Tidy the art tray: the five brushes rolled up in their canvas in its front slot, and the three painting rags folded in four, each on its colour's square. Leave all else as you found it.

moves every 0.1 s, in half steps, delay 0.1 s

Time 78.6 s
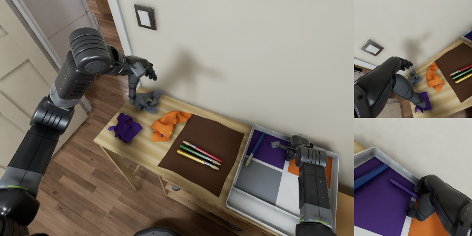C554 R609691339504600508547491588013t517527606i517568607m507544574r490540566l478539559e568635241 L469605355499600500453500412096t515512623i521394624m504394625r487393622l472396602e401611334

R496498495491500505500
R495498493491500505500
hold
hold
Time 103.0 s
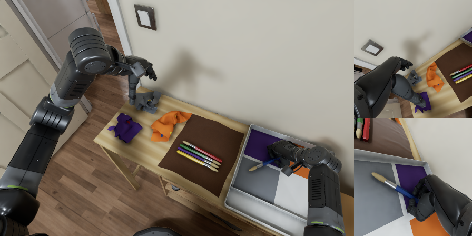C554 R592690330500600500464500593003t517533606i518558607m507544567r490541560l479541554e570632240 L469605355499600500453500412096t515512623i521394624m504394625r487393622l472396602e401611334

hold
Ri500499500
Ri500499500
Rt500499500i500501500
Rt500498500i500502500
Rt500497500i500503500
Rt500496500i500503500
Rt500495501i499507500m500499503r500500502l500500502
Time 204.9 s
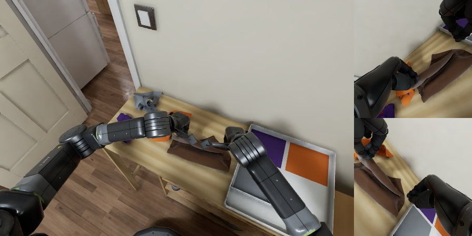C554 R539659329500600500513500599000t516546623i524551626m506544622r490540564l478539558e574627237 L498659344499600500450500413000t516454624i525451625m505456624r490457556l478458551e411638327

hold
Rt499502500m500504502
Ri499497499
Rt499501499
Rt499500500m501505502r500500501l500500501
Rm501504502
Rt500502499i499496498m501503502
Rt499501499i499497498m500504502
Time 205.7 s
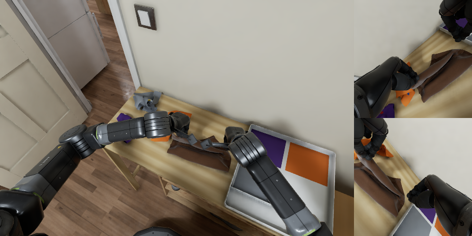C554 R539659329500600500513500599000t516547624i524551626m506545622r490541563l479540557e574627237 L498659344499600500450500413000t516454624i525451625m505456624r490457556l478458551e411638327

Rt499500500
hold
Rt500502499i498497499m501504502
Rt500501499
hold
Rt500503499i499496498m500503502l500500499
Rt500504499i499495498r500500499
Rt500505499r500500498l500500498
Rt500503499i498496498
Rt500501500i499498499m501504502l501500500
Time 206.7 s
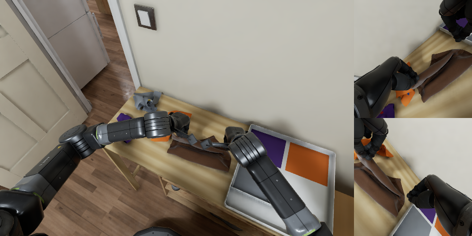C554 R539659329500600500513500599000t516547624i524551626m505544622r490541561l478540555e574627237 L498659344499600500450500413000t516454624i525451625m505456624r490457556l478458551e411638327

Rt499500500r500500501
Rt500501500i499497499l500500502
Rt499500500i499498499r500500502
Rm500505502
R497500503500496500500t499496500i500503500m501508502r500499502
R495506510500490500500t499487501i501509501m501516503l500500501
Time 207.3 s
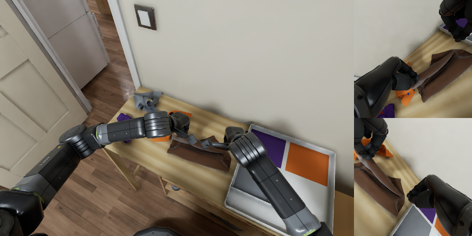C554 R539659329500600500513500599000t516546624i525551626m506545622r490541563l478540557e574627237 L498659344499600500450500413000t516454624i525451625m505456624r490457556l478458551e411638327

R496512518500484500500t499479501i500515500m501519503r500500502l501499502
R494516525500478500500t499477502i500517500m501523504r500500502
R493518528500474500500i499513498l500500501
R492520526502474499500l500500501
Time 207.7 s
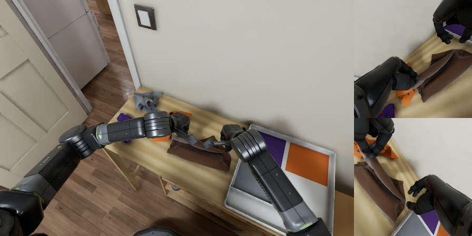C554 R538662334500600500499500600024t515527625i524566627m507566625r491540566l479539559e572628240 L498659344499600500450500413000t516454624i525451625m505456624r490457556l478458551e411638327

R494520525502474499500
R495518527500474500500
R497516527500476500500
R497516527502476499500
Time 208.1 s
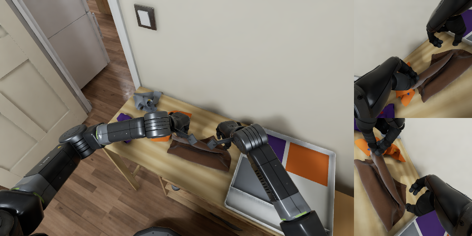C554 R538666340500600500480500598032t515523625i524570626m507569626r491540566l479539560e569629243 L498659344499600500450500413000t516454624i525451625m505456624r490457556l478458551e411638327

R497518527502474499500
R492520526500474500500
R491524527500476500500
R489528527502478499500
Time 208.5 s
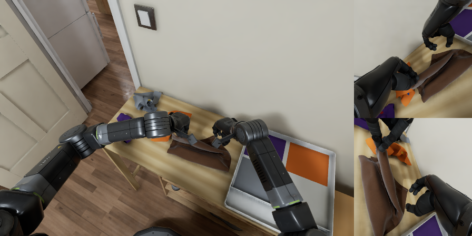C554 R537671346500600500462500592032t515523625i524570626m507569626r491540566l479539560e565630249 L498659344499600500450500413000t516454624i525451625m505456624r490457556l478458551e411638327

R485534524503480501500
R483538523503484501500
R486540516502490499500
R493540505
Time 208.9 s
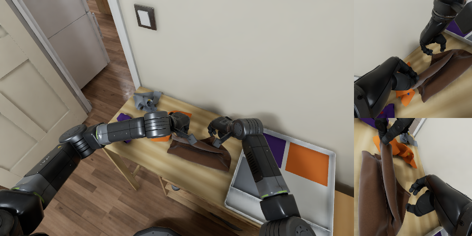C554 R534679352500600501449499586032t515523625i524570626m507570626r491540566l479539560e558632255 L498659344499600500450500413000t516454624i525451625m505456624r490457556l478458551e411638327

R497534499500498500500
R499524498
R499514498
hold
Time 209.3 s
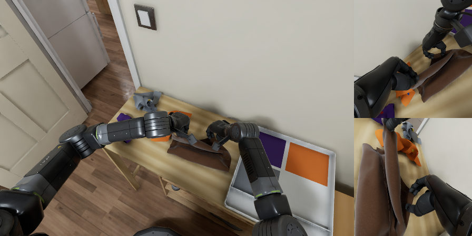C554 R533686353500600501448499585032t515523625i524570626m507570626r491540566l479539560e555635256 L498659344499600500450500413000t516454624i525451625m505456624r490457556l478458551e411638327

hold
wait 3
R501496497
hold
hold
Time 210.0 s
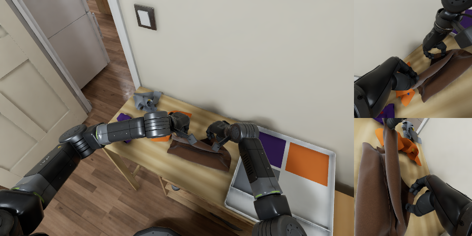C554 R533687353500600501448499585032t515523625i524570626m507569626r491540566l479539560e555636256 L498659344499600500450500413000t516454624i525451625m505456624r490457556l478458551e411638327

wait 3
R499500498
hold
R499500498
R499500498
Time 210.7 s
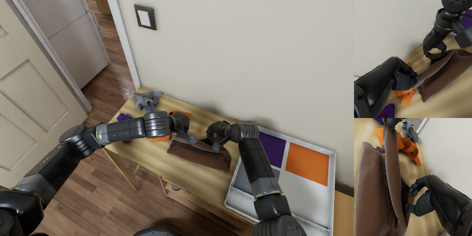C554 R534687353500600501448499585032t515523625i524570626m507569626r491540566l479539560e555636256 L498659344499600500450500413000t516454624i525451625m505456624r490457556l478458551e411638327

R499500498
R499500498
Rt500501500
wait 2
Rt500506500i500495500m500495500
Ri500494500
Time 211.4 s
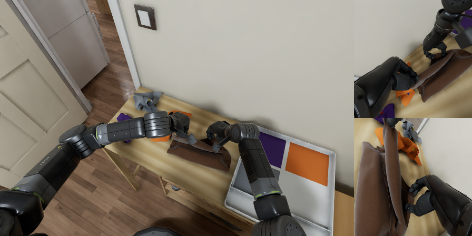C554 R534687353500600501448499585031t515523625i524570626m507569626r491540566l479539560e555636256 L498659344499600500450500413000t516454624i525451625m505456624r490457556l478458551e411638327

Rt500507500i500494500m500494500
Rt500506500i500494500m500494500
Rt500506500i500494500m500494500
Rt500506500i500494500m500494500
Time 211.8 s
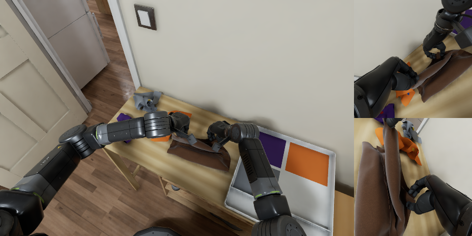C554 R534687353500600501448499585018t515530625i524563626m507563626r491540566l479539560e555636256 L498659344499600500450500413000t516454624i525451625m505456624r490457556l478458551e411638327

Rt500506500i500494500m500494500
Rt500507499i500494499m500494499
Rt500507499i500493499m500494499
Rt500507500i500494500m499494500
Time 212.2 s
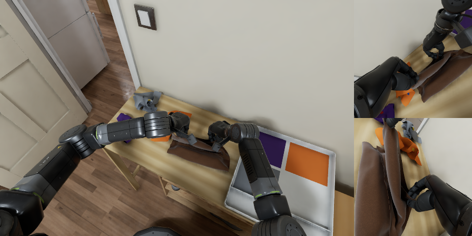C554 R534687353500600501448499585004t515536625i524556626m507555626r491540566l479539560e555636256 L498659344499600500450500413000t516454624i525451625m505456624r490457556l478458551e411638327

Rt500505500
Rt500507500i499494499m500495500
Rt500508499m500495499
Rt500508497i499495498m500496498
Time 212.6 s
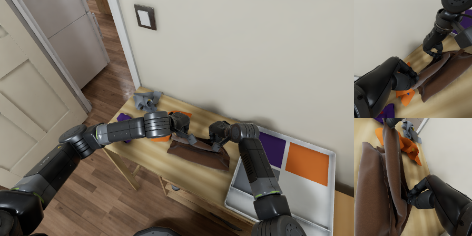C554 R534687353500600501448499585000t515539626i524551626m506551626r491540566l479539560e555636256 L498659344499600500450500413000t516454624i525451625m505456624r490457556l478458551e411638327

Rt501517495i498492497m499491496r499500497l500500498
Rt502522493i497489496m499489495l501500497
Rr500500497
Rt501522492i496490496r500500497l501501497
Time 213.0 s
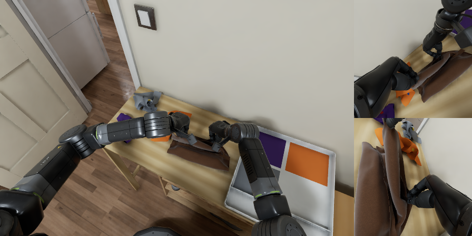C554 R534687353500600501448499585000t515539626i525550626m508550627r490540564l479539558e555636256 L498659344499600500450500413000t516454624i525451625m505456624r490457556l478458551e411638327

Rr500500497
Rr500500497l500500498
Rt501523492r500500497l500500498
Rl500500498
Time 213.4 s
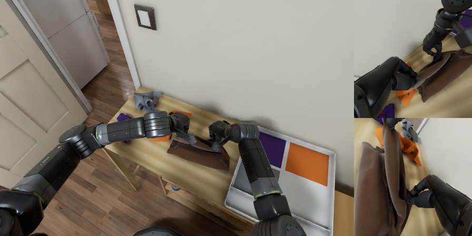C554 R534687353500600501448499585000t516539626i525549625m509550627r490540560l479540554e555636256 L498659344499600500450500413000t516454624i525451625m505456624r490457556l478458551e411638327

R499500496500502500500r500501497l500501498
R501496491500504500500l500501498
R504488488500508500500
R505478485500512500500r500501499l500501499
R507470483500514500500l500501499
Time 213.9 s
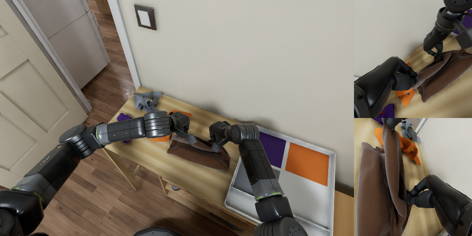C554 R534686352500600501451499587000t516539626i525549625m509550627r490541557l478541552e557636254 L498659344499600500450500413000t516454624i525451625m505456624r490457556l478458551e411638327

R506472481500514500500r499501499
R505474483498514501500r499501499
R505476483498514501500
R502478489500512500500r500501499
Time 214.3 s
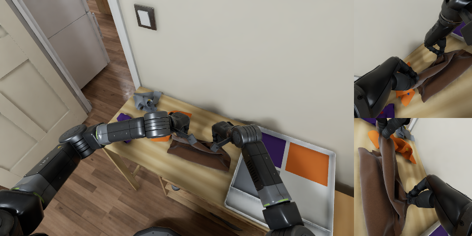C554 R535681348500600501460499592000t516539626i525549625m509550627r490542556l478542551e561635251 L498659344499600500450500413000t516454624i525451625m505456624r490457556l478458551e411638327

R501484491500508500500
R500488494500506500500r500501500
R501492496
hold
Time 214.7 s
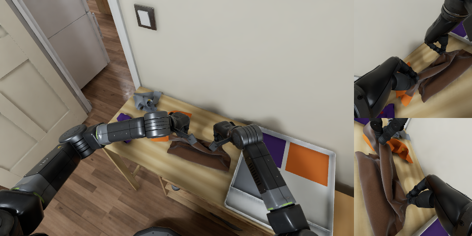C554 R536677346500600501467499594000t516539626i525549625m509550627r490543556l478542551e563634249 L498659344499600500450500413000t516454624i525451625m505456624r490457556l478458551e411638327

hold
hold
hold
hold
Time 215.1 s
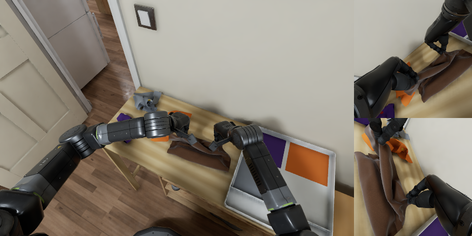C554 R536677346500600500467499595000t516539626i525549625m509550627r490543556l478542551e563634248 L498659344499600500450500413000t516454624i525451625m505456624r490457556l478458551e411638327

hold
hold
hold
hold
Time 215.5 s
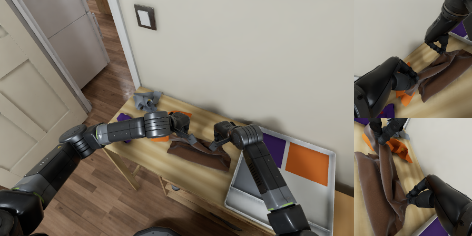C554 R536677346500600500467499595000t516539626i525549625m509550627r490543556l478542551e563634248 L498659344499600500450500413000t516454624i525451625m505456624r490457556l478458551e411638327

hold
hold
hold
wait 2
R502492493500506500500
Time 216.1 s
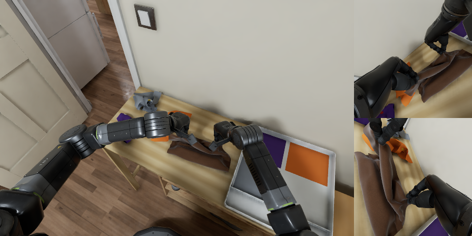C554 R536677346500600500467499595000t516539626i525549625m509550627r490543556l478542551e563634248 L498659344499600500450500413000t516454624i525451625m505456624r490457556l478458551e411638327

R504484488500512500500
R506476481500516500500
R507472478500520500500
R509470478499522498500
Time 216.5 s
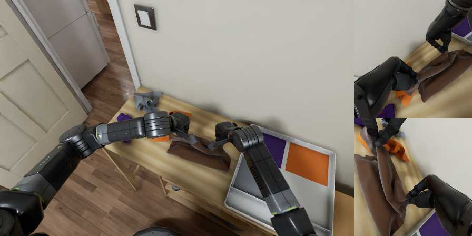C554 R537674344500600500476499597000t516539626i525549625m509550627r490543556l478542551e565633246 L498659344499600500450500413000t516454624i525451625m505456624r490457556l478458551e411638327

R507468478498522501500
R508468474498522501500
R505472473500522500500
R504472469500522500500
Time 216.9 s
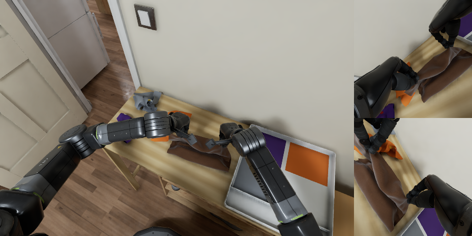C554 R539668339500600500493500600000t516539626i525549625m509550627r490543556l478542551e569632243 L498659344499600500450500413000t516454624i525451625m505456624r490457556l478458551e411638327

R499474468500520500500e515488484
R500476470499518498500
R501480472499516498500
R501484478498512501500
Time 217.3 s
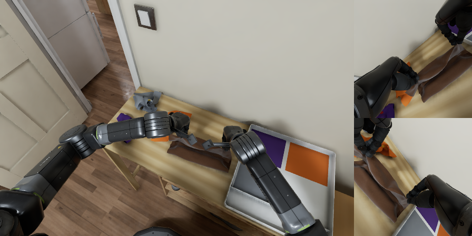C554 R540663332500600500508500600000t516539626i525549625m509550627r490543556l478542551e572630239 L498659344499600500450500413000t516454624i525451625m505456624r490457556l478458551e411638327

R498488484498508501500
hold
R499496496
hold
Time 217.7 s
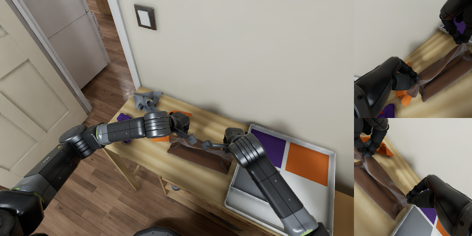C554 R540661330500600500513500599000t516539626i525549625m509550627r490543556l478542551e573629237 L498659344499600500450500413000t516454624i525451625m505456624r490457556l478458551e411638327

hold
hold
hold
hold
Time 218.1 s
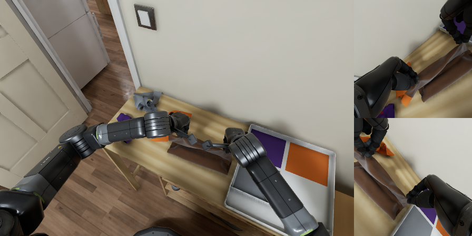C554 R540661330500600499513501599000t516539626i525549625m509550627r490543556l478542551e573629237 L498659344499600500450500413000t516454624i525451625m505456624r490457556l478458551e411638327

hold
R495502493500502500500 L495502491
R493506486 L492508484
R489510476502502499500 L487512477502502499500
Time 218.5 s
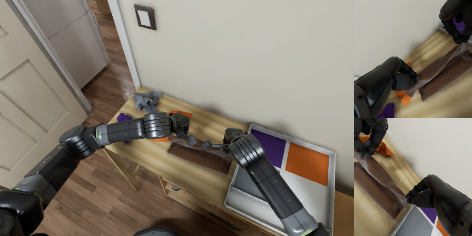C554 R539662329500600499514501599000t516539626i525549625m509550627r490543556l478542551e573629237 L497660343499600500450500413000t516454624i525451625m505456624r490457556l478458551e411638326

R488512472502502499500 L485514471
R485514471500502500500 L485516471
R487514475500502500500 L486516473
R487518477500502500500 L487520475500502500500
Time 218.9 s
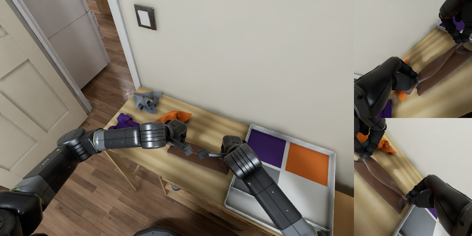C554 R537665323500600500515500599000t516539626i525549625m509550627r490543556l478542551e574631233 L495663337500600501449501414000t516454624i525451625m505456624r490457556l478458551e408641325

R489522474 L489522476
R489522476500502500500 L489524476
R490522478 L489524476
R490522478500502500500 L490526478500502500500e485510493
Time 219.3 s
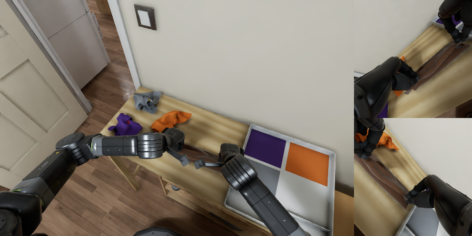C554 R535670319500600500516500599000t516539626i525549625m509550627r490543556l478542551e575634230 L493668333500600501449501414000t516454624i525451625m505456624r490457556l478458551e406645323

R490524478 L490526478e485508495
R491524480 L491526482
R491526482500502500500 L494530483499502498500
R493526486 L493530486
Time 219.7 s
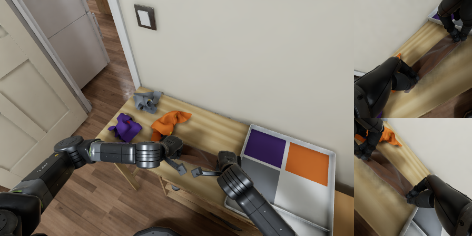C554 R533675314500600500517500598000t516539626i525549625m509550627r490543556l478542551e575637226 L491675328500600501448501415000t516454624i525451625m505456624r490457556l478458551e403647322

R491528488500502500500 L491530488500502500500
R494528489 L494528489
R495524491 L495526491
R495518493500502500500 L495520493
